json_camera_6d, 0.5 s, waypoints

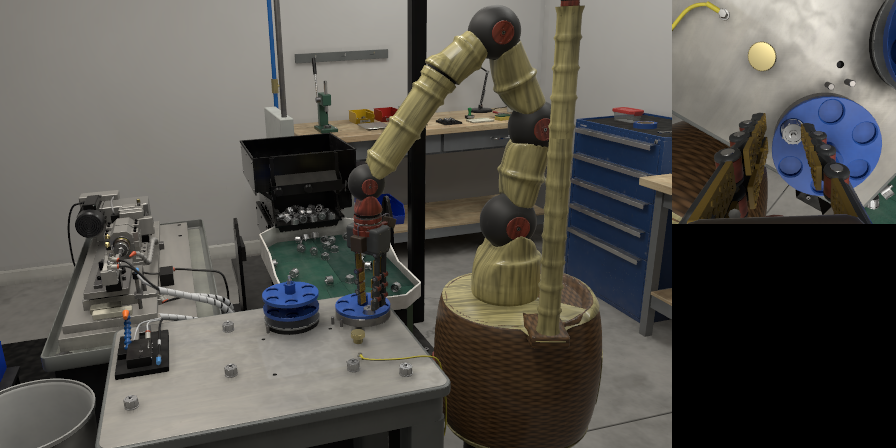R 80 172 1456, 4 95 31, -77 -16 61, 35. Base. Camera 690, -4 -95 -31
{"arm": {"position": [0.080, 0.172, 1.456], "rotation": [-0.633, 0.267, -0.727, -0.773, -0.165, 0.613], "gripper": 0.035}, "base": [0.000, 0.000, 0.000]}

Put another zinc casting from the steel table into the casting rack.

{"arm": {"position": [0.132, 0.223, 1.280], "rotation": [-0.828, 0.206, -0.521, -0.559, -0.238, 0.795], "gripper": 0.038}, "base": [0.000, 0.000, 0.000]}
